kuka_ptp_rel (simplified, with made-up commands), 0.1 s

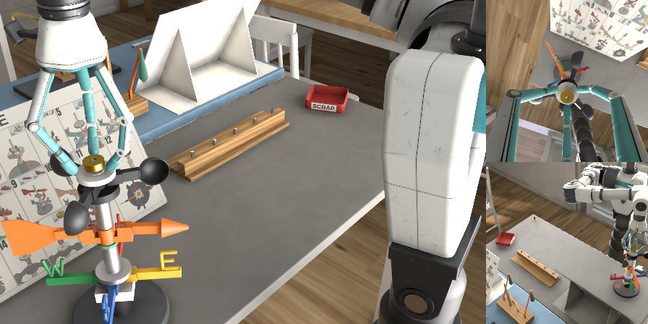R joints 107 -4 -77 96 104 -100 -149, 435 216 1057, 0 0 -100, -31 -95 0, 43, tips 0 -28 199, 24 14 200, -24 14 200. Torso joints 300. Base. Camera -71 625 1462, 45 -70 -55, -84 -54 0

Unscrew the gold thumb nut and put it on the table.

PTP_REL {A1 0.27, A2 0.03, A3 -0.23, A4 -0.06, A5 0.22, A6 0.30, A7 3.89}
GRIP(43.5)
